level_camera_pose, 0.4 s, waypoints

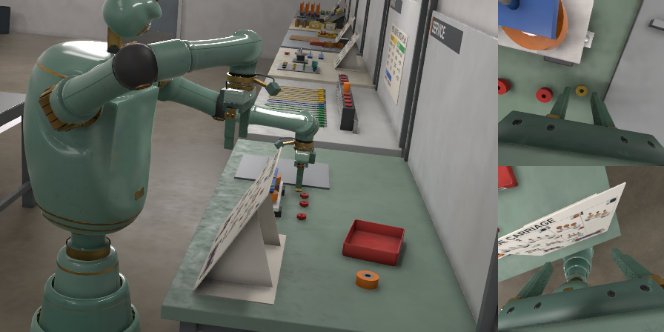R 8 419 1571, 0 100 0, -26 0 -97, 110. L 240 739 2247, 0 100 0, 10 0 100, 38. Base. Camera 769, 3 30 96, 100 -9 0
R502605643500600500474500403110 L560685812500600500510500600038 B500500500

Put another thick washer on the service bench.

L554665805500600500510500600038
